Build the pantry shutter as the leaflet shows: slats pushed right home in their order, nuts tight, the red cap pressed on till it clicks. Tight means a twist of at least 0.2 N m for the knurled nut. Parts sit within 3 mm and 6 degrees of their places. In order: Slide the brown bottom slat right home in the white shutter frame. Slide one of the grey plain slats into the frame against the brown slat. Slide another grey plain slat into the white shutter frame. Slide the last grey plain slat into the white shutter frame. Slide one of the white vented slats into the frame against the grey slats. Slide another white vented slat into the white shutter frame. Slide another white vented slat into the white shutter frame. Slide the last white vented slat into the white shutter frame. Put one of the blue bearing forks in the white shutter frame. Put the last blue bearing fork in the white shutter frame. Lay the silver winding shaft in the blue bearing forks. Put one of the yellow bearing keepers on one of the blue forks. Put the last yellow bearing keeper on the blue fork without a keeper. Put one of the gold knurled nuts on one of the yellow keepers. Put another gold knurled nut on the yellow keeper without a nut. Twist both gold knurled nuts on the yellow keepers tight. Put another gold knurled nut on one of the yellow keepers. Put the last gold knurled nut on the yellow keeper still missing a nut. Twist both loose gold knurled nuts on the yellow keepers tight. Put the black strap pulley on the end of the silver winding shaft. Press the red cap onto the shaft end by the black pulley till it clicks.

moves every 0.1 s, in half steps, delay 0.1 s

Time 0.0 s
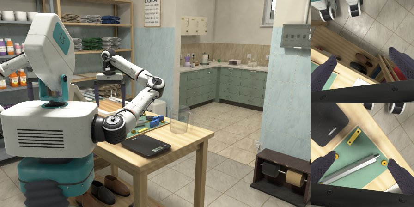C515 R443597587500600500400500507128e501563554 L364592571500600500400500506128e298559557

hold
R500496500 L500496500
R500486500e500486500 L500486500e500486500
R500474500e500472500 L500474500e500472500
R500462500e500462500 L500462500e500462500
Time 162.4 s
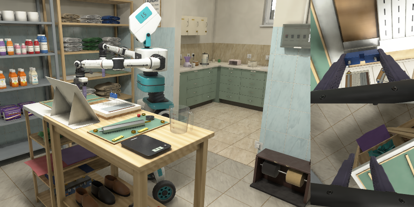C515 R382600853500600501513501401038e424550913 L365626724499600500570501429075e438554703

L502516502500500500509
hold
hold
hold
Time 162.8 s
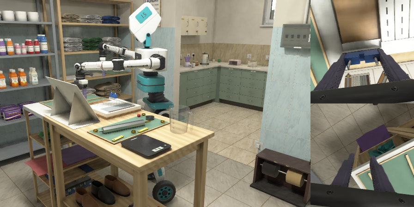C515 R382600853500600501513501401038e424550913 L365628724499600500570501429078e438555703

L500500498
hold
hold
hold
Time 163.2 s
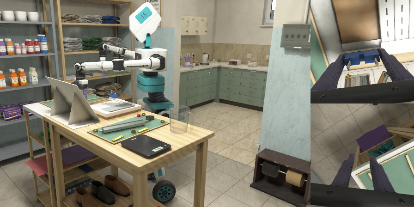C515 R383600853500600501513501401038e424550913 L365628724499600500570501429084e438555703

L500484500e496484504
L500466500
L502444498500502500500
L509432491
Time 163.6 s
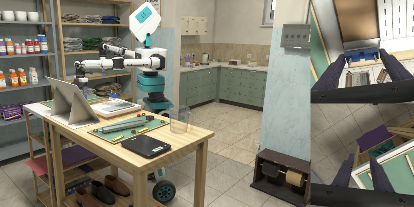C515 R383600853500600501513501401038e424549913 L366624724499600500570500429084e438553703

L527424475500502500500
L547426454500504500500
L561440438
L572456431500504498465e562472424
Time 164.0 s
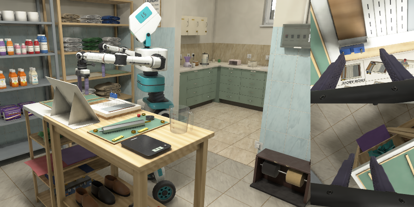C515 R383600853500600500513500401038e424549913 L373607717499600500568501427084e443545695

L576468427500504498500
L578476424502504498500
L580486424502506498500
L581492422
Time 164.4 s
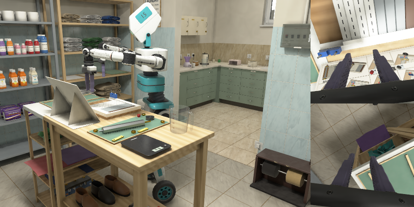C515 R383600853500600500513500401038e424550913 L389601701499600500566501425049e458541678

L579496422500504498500e585502448
L579500422500504498500e583502456
L580504424500504498500
L580508424500504498500
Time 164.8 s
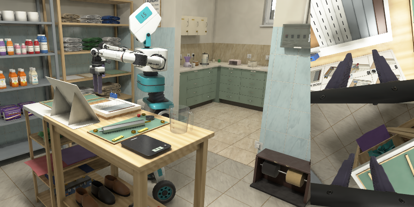C515 R383600853500600500513500401038e424550913 L409600682499600500563501423049e482543664

L579510422500504498500
L580514424500504498500
L578518424500504498500
L578520424500504498500
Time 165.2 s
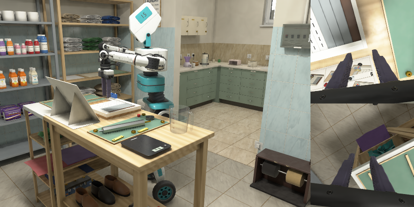C515 R383600853500600500513500401038e424550913 L424603667499600500561501421049e496546660

L578522426500504500500
L576524427500504500500
L576528425500504498500
L576530425500504498500
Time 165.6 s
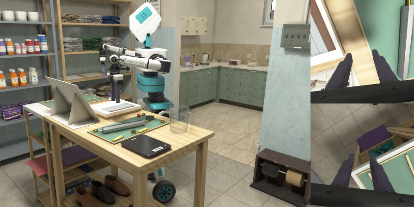C515 R383600853500600500513500401038e424550913 L443609649499600501558501419049e517552659

L576532427500504500500
L574534429498504500500
L569534434498504498500
L561530438
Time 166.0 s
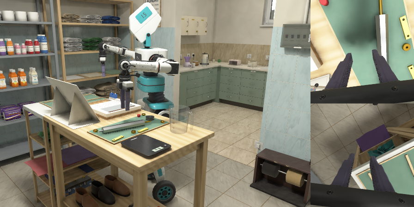C515 R383600853500600500513500401038e424550913 L459616633499600501555501417049e529554661

L551524452500502500500
L536518466
L520510482
hold
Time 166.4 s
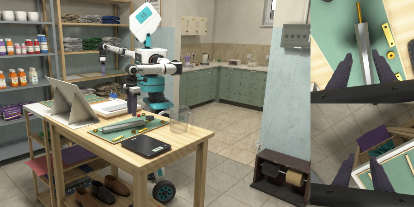C515 R383600853500600500513501401038e424550913 L468620625499600501554501416049e533555663

hold
hold
L485502490
L467508478
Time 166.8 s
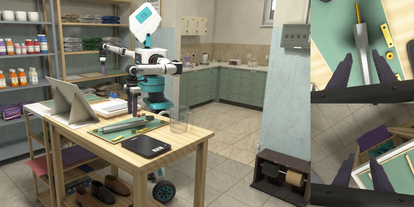C515 R383600853500600500513501401038e424550913 L468620625499600501555501416049e533555663

L450522470500502498500
L445536464498502498500
L459552473e450498490
L480564486e471502493
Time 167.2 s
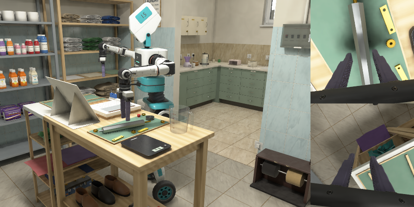C515 R382600853500600501513501401038e424550913 L457626618500600500554500416049e521555660

L493558495e485504496
L498542498
L500520500
L500508500
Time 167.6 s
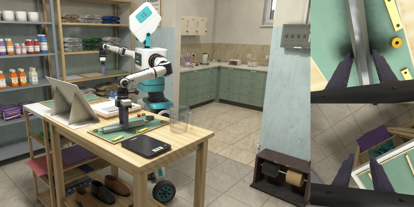C515 R383600853500600501513501401038e424549913 L456637617500600500554500416049e516555659

hold
L500500500500500500480
hold
hold
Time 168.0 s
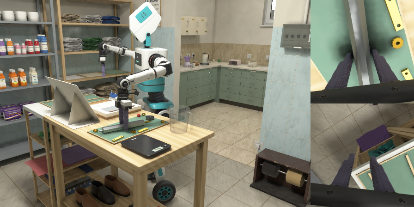C515 R383600853500600501513501401038e424549913 L456637617500600500554500416046e516555659

hold
hold
hold
hold
L500500500500500500490
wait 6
L500484500
L500468504
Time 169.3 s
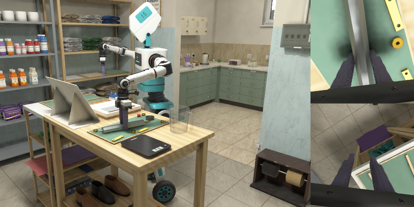C515 R383600853500600501513501401038e424549913 L456637617500600500554500416036e516555659

L494454517
L488448534500498500500
L476448557500496500500
L467450580500496500500
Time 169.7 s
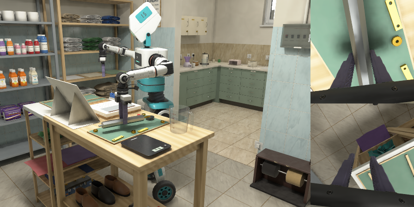C515 R383600853500600501513501401038e424549913 L454629621500600500555500416036e519554659

L465456593502496500500
L463462599502496500500
L462468601502496500500
L462470603502496500500
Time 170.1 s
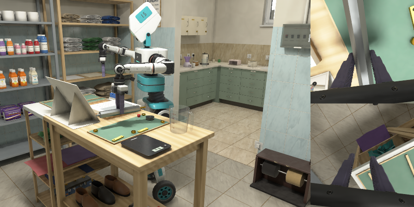C515 R383600853500600501513501401038e424549913 L447619640500600499557499418036e520553659

L460472605502496500500e468486500
L460476605502496500500e459484497
L460478603e455486497
L462482603502496500500e448484500
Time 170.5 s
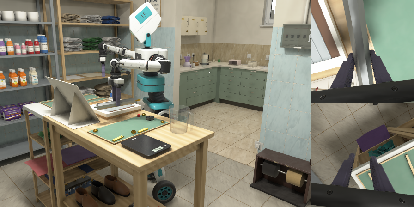C515 R383600853500600501513501401038e424550913 L438614662500600499560499420036e513551659

L460482603
L460480605502496502500
L460482605502496502500
L462486603502496500500
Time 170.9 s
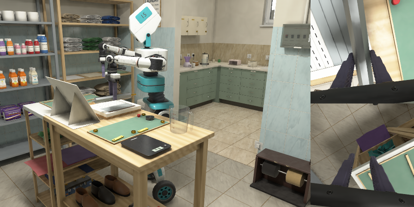C515 R382600853500600501513501401038e424550913 L430610685500600499563500422036e500548659

L460488603502496500500e418478522
L460490605e417476528
L460490605500496502500e414478536
L460490605e414482542
